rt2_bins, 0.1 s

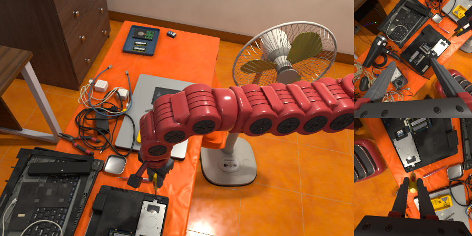R 666 -119 185, -1 -1 -100, 90 -43 0, 18. L 711 160 399, 33 -29 -90, -65 -76 1, 80. Camera 595 193 902, 6 -60 -80, -98 -20 7

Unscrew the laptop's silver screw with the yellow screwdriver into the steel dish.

0 128 128 128 128 128 128 251 128 128 128 128 128 128 0
